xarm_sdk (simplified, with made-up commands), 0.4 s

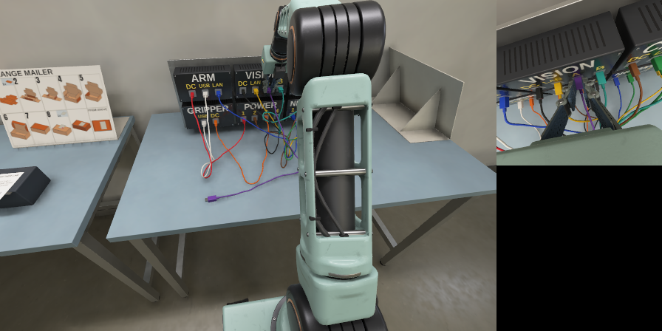R 750 -63 217, 56 0 -83, 0 -100 0, 16. Base. Head -8 45. Camera -1 124 558, 70 -10 -71, -14 -99 0
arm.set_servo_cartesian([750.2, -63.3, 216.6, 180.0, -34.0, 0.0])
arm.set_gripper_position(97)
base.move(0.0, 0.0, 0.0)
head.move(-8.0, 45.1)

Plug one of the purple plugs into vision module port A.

arm.set_servo_cartesian([750.3, -63.3, 217.5, 179.9, -34.6, 0.0])
arm.set_gripper_position(173)
base.move(-0.1, 0.0, 0.0)
head.move(-8.0, 45.2)
